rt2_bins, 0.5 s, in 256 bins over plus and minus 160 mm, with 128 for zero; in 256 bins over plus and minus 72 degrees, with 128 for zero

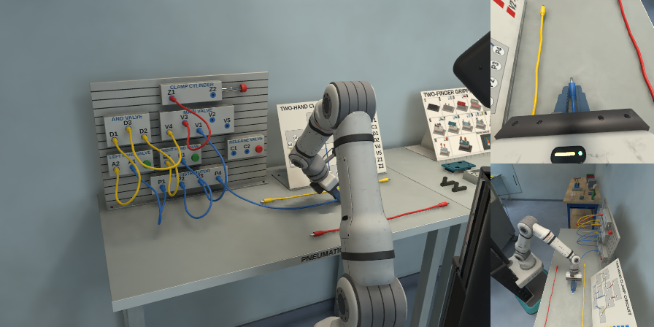R 133 -547 18, -52 -38 -77, -59 81 0, 13. Base. Camera 149 679 606, 22 -90 -37, -97 -24 0

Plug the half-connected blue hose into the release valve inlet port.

0 162 136 160 130 126 150 254 128 128 128
